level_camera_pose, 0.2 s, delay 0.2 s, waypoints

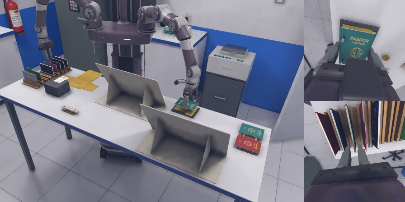R -755 797 1730, 8 100 -4, -47 0 -88, 24. L 253 863 1260, -1 100 0, -49 -1 -87, 87. Base. Camera 915, 2 56 83, 100 -3 0
R311699683508600496453500412024 L563716565499600500451499413087 B500500500

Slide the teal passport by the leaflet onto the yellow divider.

R311705682507600496453500412024 L563720565499600499450499413076 B500499500
